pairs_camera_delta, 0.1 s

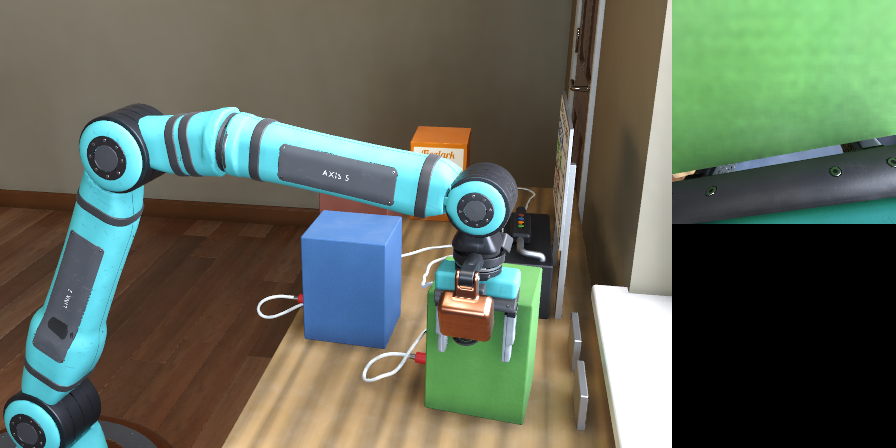R 197 175 1126, 2 93 36, 94 11 -32, 80. Base. Camera 717, -2 -93 -37

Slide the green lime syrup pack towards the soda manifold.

position x=+1 y=-3 z=+6 | base forward=+0 left=+0 turn_left=+0.0
